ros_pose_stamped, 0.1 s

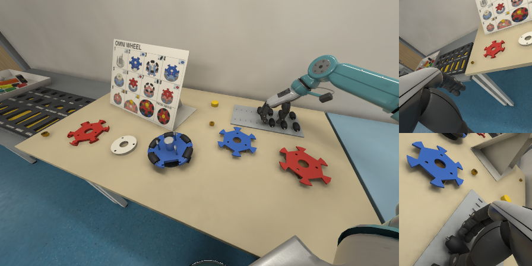R 489 -482 30, -9 -11 -99, 63 76 -14, 31, tips 15 24 124, 24 70 125, 7 70 126. L 331 438 268, 0 0 -100, -100 0 0, 96, tips 15 12 123, 21 -106 124, 4 -106 125. Base. Head -23 44. Camera 202 -31 383, 66 -27 -70, -38 -92 0
right_pose: {position: {x: 0.4888, y: -0.4819, z: 0.0295}, orientation: {x: -0.338, y: -0.939, z: 0.066, w: 0.023}}
right_gripper: {position: 0.0309}
right_thumb: {thumb_x: 0.0149, thumb_y: 0.0238, thumb_z: 0.1245}
right_index: {index_x: 0.0238, index_y: 0.0699, index_z: 0.1254}
right_middle: {middle_x: 0.0066, middle_y: 0.0696, middle_z: 0.1255}
left_pose: {position: {x: 0.3311, y: 0.4375, z: 0.2680}, orientation: {x: -0.707, y: 0.707, z: 0.000, w: 0.000}}
left_gripper: {position: 0.0960}
left_thumb: {thumb_x: 0.0151, thumb_y: 0.0120, thumb_z: 0.1231}
left_index: {index_x: 0.0212, index_y: -0.1057, index_z: 0.1242}
left_middle: {middle_x: 0.0040, middle_y: -0.1062, middle_z: 0.1253}
base: {forward: 0.0000, left: 0.0000, turn_left: 0.000}
head: {pan: -0.393, tilt: 0.773}

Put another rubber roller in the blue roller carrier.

right_pose: {position: {x: 0.4890, y: -0.4829, z: 0.0242}, orientation: {x: -0.338, y: -0.939, z: 0.066, w: 0.022}}
right_thumb: {thumb_x: 0.0151, thumb_y: 0.0235, thumb_z: 0.1245}
right_index: {index_x: 0.0237, index_y: 0.0694, index_z: 0.1254}
right_middle: {middle_x: 0.0065, middle_y: 0.0696, middle_z: 0.1255}
left_pose: {position: {x: 0.3310, y: 0.4375, z: 0.2680}, orientation: {x: -0.707, y: 0.707, z: 0.000, w: 0.000}}
head: {pan: -0.391, tilt: 0.773}
